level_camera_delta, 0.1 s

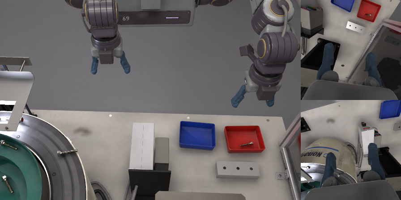R -104 576 543, 0 100 0, 100 0 3, 72. L 255 589 444, 0 100 0, 100 0 3, 72. Base. Camera 975, 0 80 60, 100 0 0

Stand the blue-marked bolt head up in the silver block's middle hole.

R501500501 L501500501 B494496535
